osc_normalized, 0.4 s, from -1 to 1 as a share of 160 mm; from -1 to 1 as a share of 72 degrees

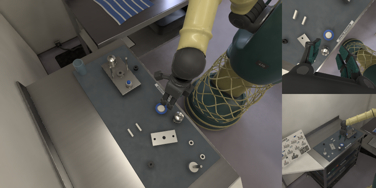R 710 -235 165, 0 -1 -100, -100 -5 0, 58. Camera 995 -165 755, -34 -26 -90, -64 76 2

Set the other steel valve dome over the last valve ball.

[-0.005, 0.351, -0.262, 0.001, -0.001, 0.165, -0.04]
